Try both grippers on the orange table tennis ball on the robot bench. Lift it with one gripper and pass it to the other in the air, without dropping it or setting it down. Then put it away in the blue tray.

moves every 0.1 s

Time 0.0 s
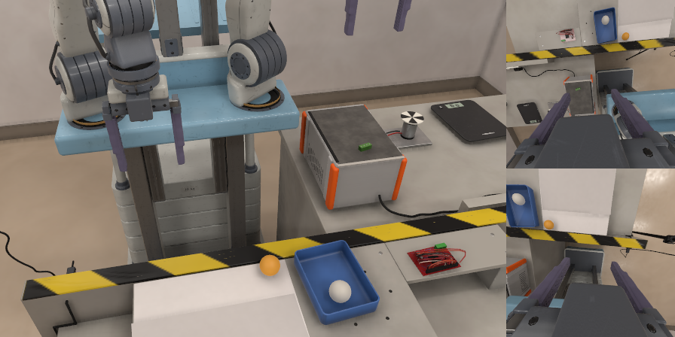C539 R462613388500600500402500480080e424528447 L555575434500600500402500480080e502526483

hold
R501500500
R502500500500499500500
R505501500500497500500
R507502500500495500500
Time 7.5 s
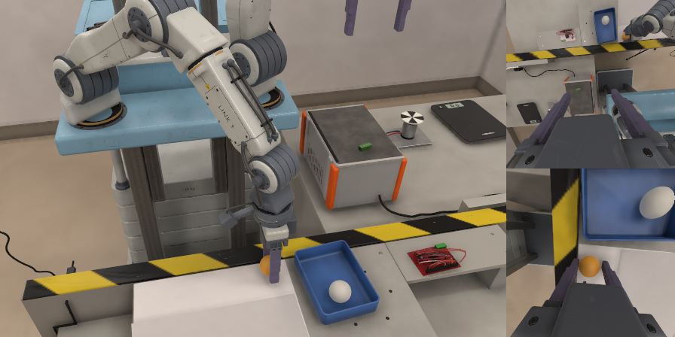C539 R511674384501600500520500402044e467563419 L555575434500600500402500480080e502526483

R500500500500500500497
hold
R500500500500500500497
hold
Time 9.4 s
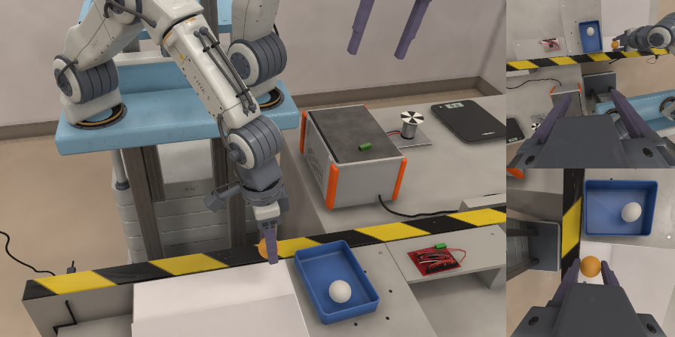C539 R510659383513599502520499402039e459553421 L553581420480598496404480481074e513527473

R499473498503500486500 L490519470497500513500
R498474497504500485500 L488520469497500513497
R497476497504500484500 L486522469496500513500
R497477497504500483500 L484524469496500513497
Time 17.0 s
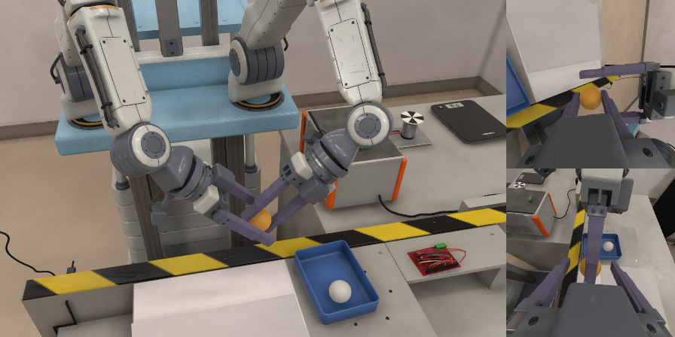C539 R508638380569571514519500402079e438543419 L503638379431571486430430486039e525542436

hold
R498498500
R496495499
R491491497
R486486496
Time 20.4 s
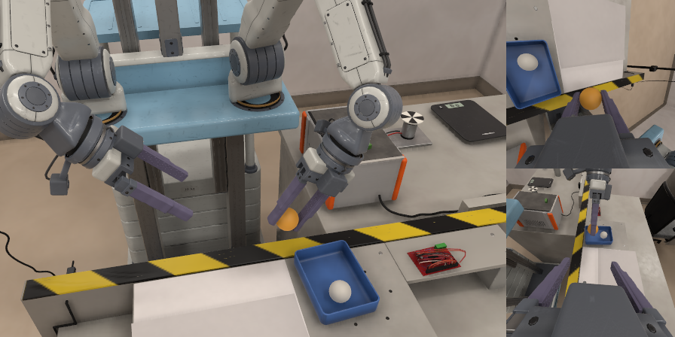C539 R477616374569571513519500402080e421534427 L516640381452587489415451480039e523539440

L531508504505498482500
L530510505505498482500
L529513505505498482500
L527515505505498482500
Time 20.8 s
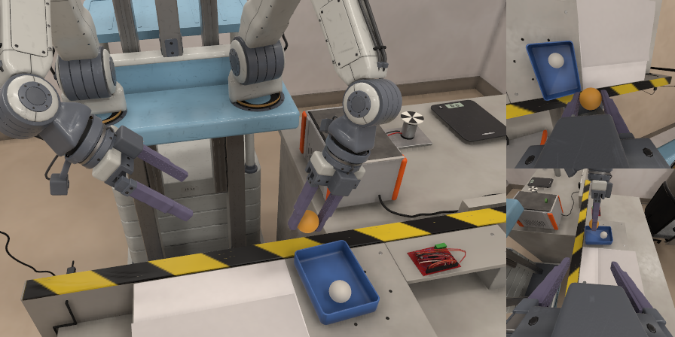C539 R477616374569571513519500402080e421534427 L526643382470595493408469476039e522539440

L524516505504498483500
L521517504504499484500
L518519503504499486500
L516520502503499487500
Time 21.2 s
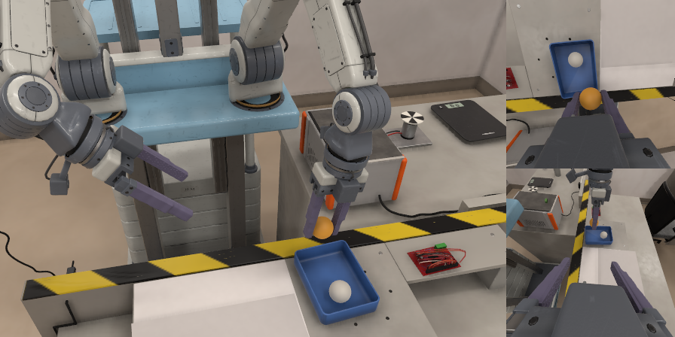C539 R477616374569571513519500402080e421534427 L533649383487599497404487473039e521540438

L513521501503499489500
L511521501502499491500
L508523501502499494500
L506524500501499496500
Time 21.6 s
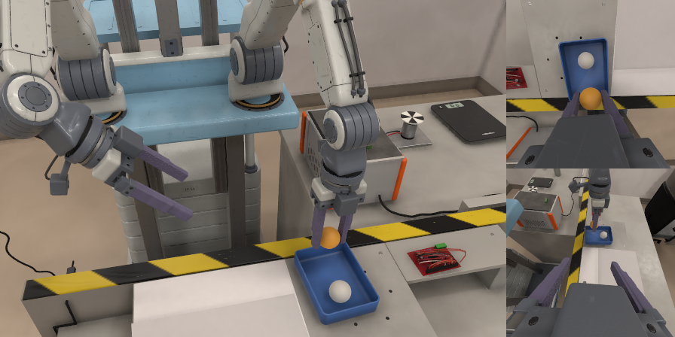C539 R477616374569571513519500402080e421534427 L537656384498600499404498472039e521542435

L504524500
L503524500
L502523501
L502521500
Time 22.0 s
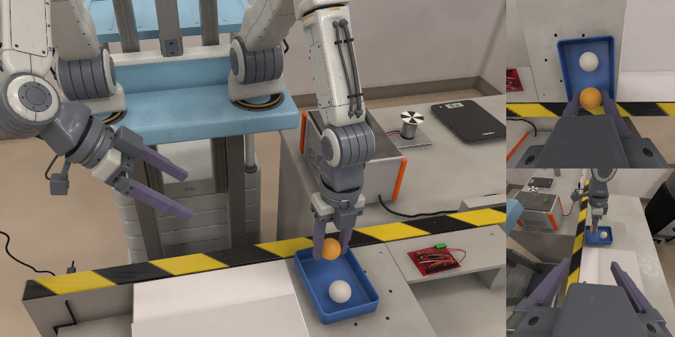C539 R477616374569571513519500402080e421534427 L538663384500600500404500472039e522546430

L501519500
L501517499
L501515500
L501511500
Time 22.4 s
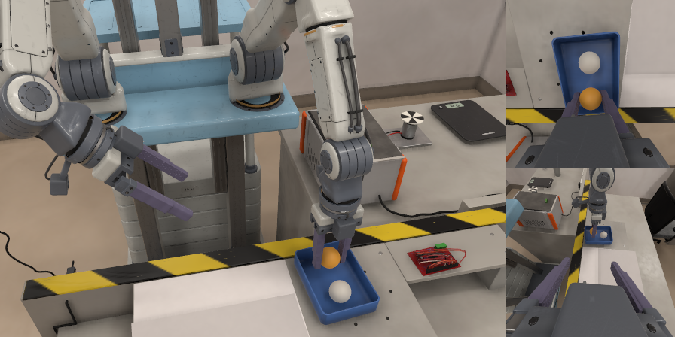C539 R477616374569571513519500402080e421534427 L538669384500600500404500472039e523549427

L500507501
L500504501
L500502500
hold
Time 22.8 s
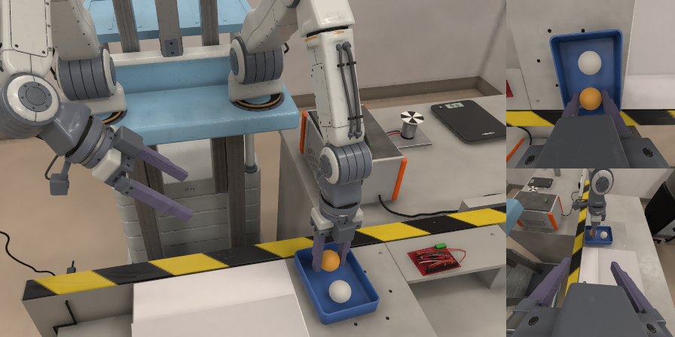C539 R477616374569571513519500402080e421534427 L538671384500600500404500472039e524550426

hold
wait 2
L500501500
L499502500
L499503500
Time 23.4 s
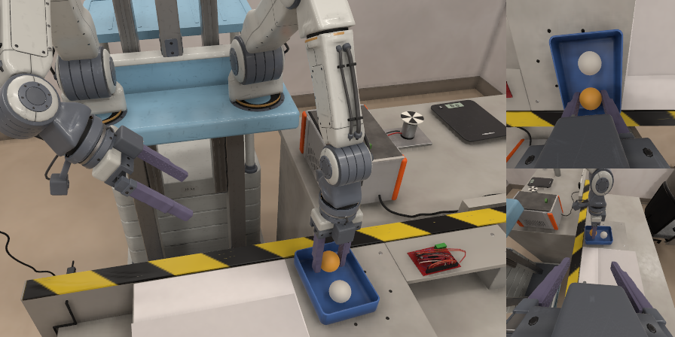C539 R477616374569571513519500402080e421534427 L538672384500600500404500472039e524550426

L499504501
L499504501
L500504500
hold
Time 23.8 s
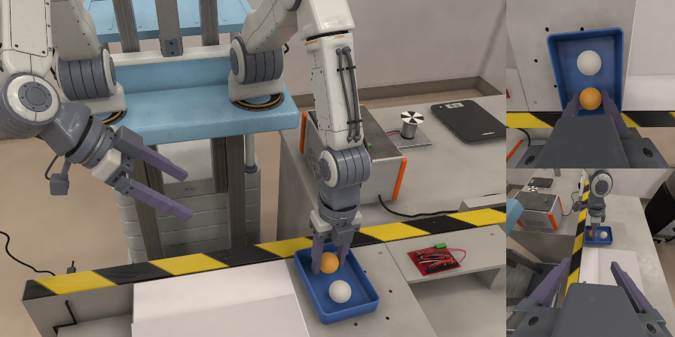C539 R477616374569571513519500402080e421534427 L538673384500600500404500472039e524550425

L500502499
L500502500
hold
L501502500
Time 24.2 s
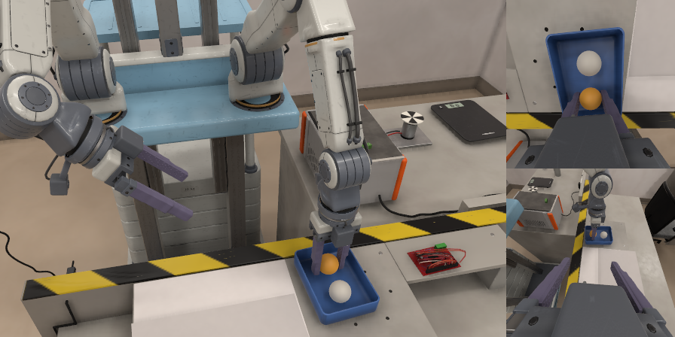C539 R477616374569571513519500402080e421534427 L538673384500600500404500472039e524551425

hold
L501502500
hold
hold
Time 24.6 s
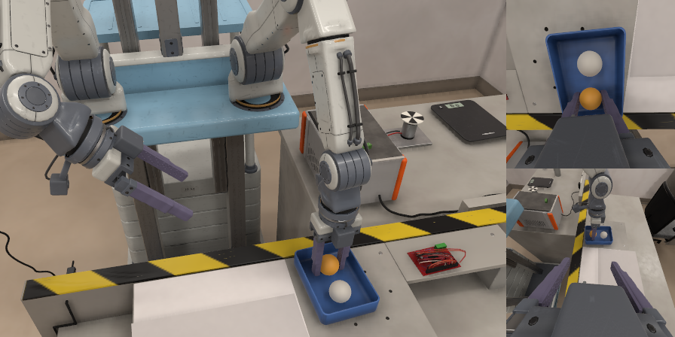C539 R477616374569571513519500402080e421534427 L538674384500600500404500472039e524551424

hold
hold
L500501500
hold
L500501500
L500501500
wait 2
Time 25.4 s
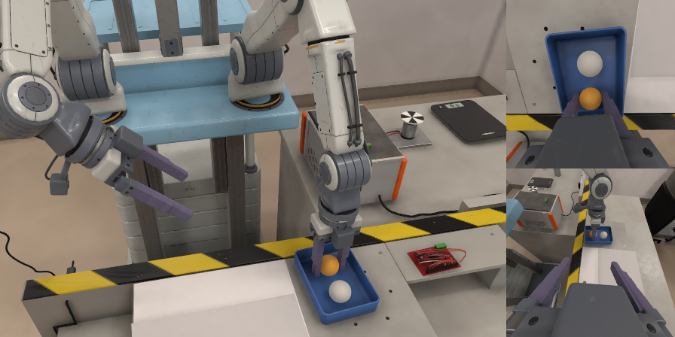C539 R477616374569571513519500402080e421534427 L538674384500600500404500472039e525552424

L500501501500500500516
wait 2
L500500500
L500499500
L500497499
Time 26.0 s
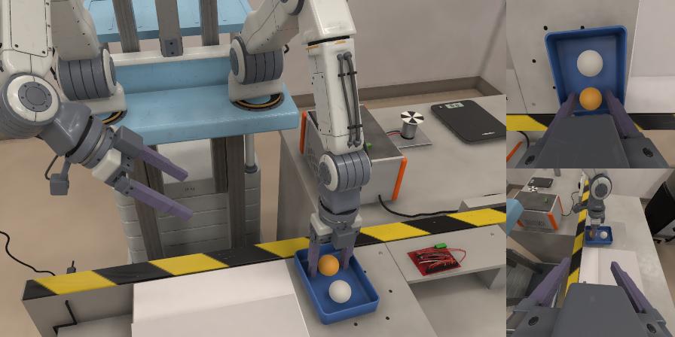C539 R477616374569571513519500402080e421534427 L539675384500600500404500472055e525552424

L500493499
L500489500
L500484500
L500479501
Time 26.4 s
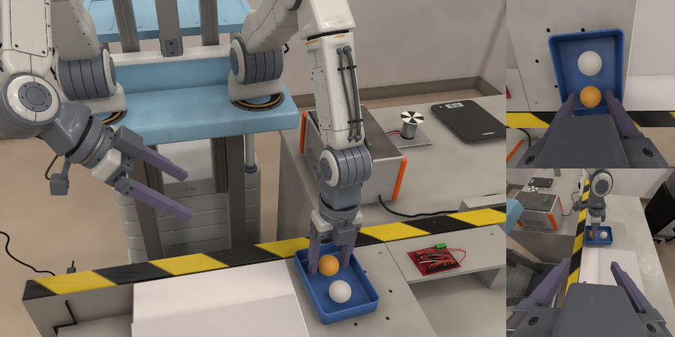C539 R477616374569571513519500402080e421534427 L539672384500600500404500472055e524550426

L500475501
L500472501
L500470501
L500467500
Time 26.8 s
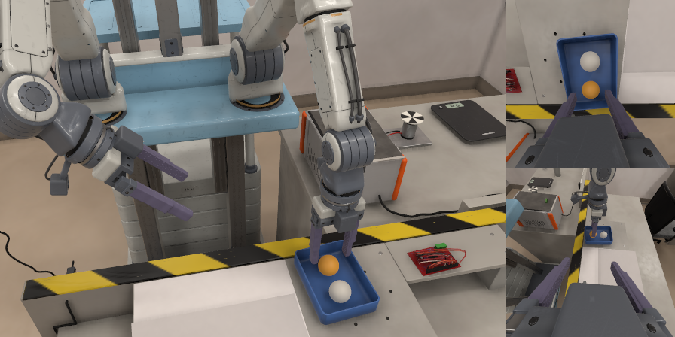C539 R477616374569571513519500402080e421534427 L538663384500600500404500472055e522546430

L500465499500500500525
L500464499
L499465500
L499466500
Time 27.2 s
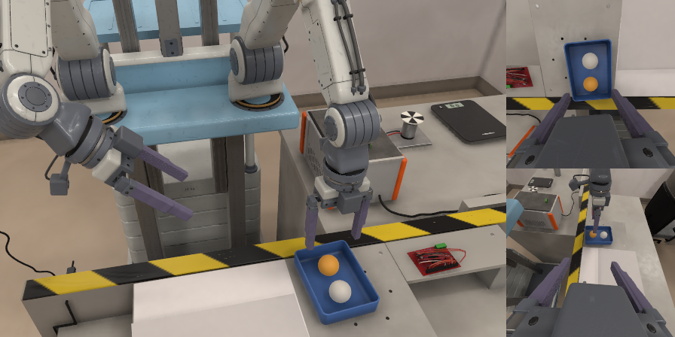C539 R477616374569571513519500402080e421534427 L538652384500600499404500472080e520541436

L499468499
L499470499
L499473500
L499476500
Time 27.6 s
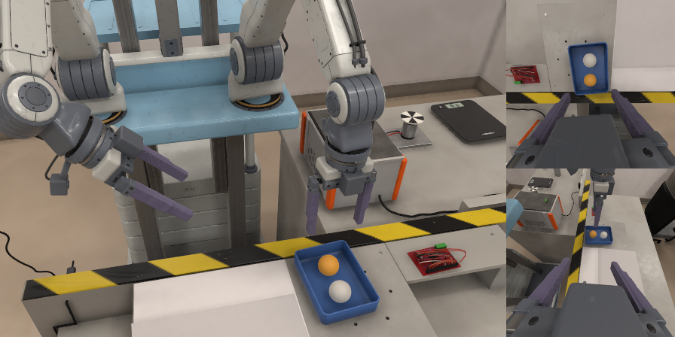C539 R477617374569571513519500402080e421534427 L538642383500600499404500472080e518538441

L500481500
L500487500
L500492500
hold
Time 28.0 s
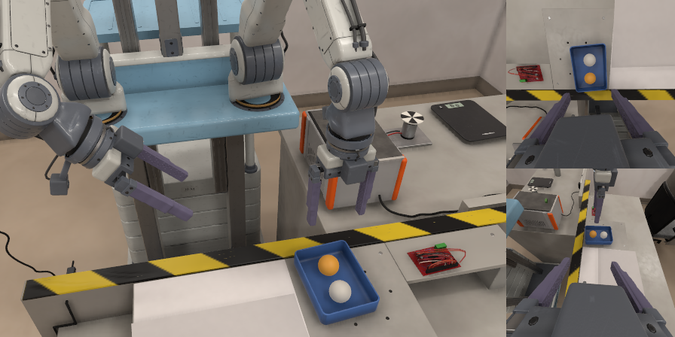C539 R477616374569571513519500402080e421534427 L538637384500600500404500472080e518536443

L500498500
hold
hold
hold
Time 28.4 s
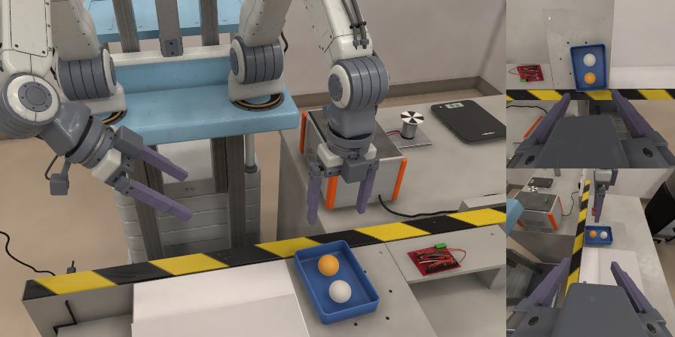C539 R477616374569571513519500402080e421534427 L538637383500600500404500472080e518536443

hold
hold
hold
hold
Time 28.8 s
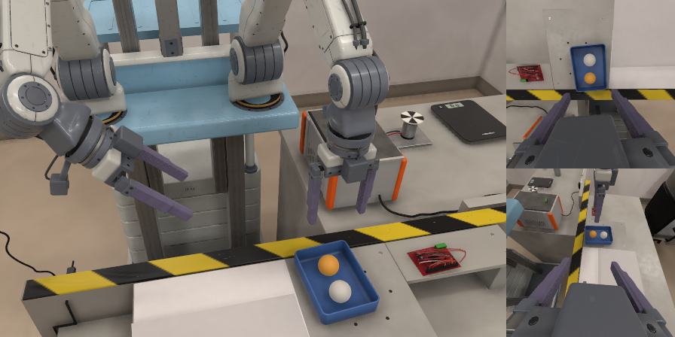C539 R477616374569571513519500402080e421534427 L538637383500600500404500472080e518536443

done
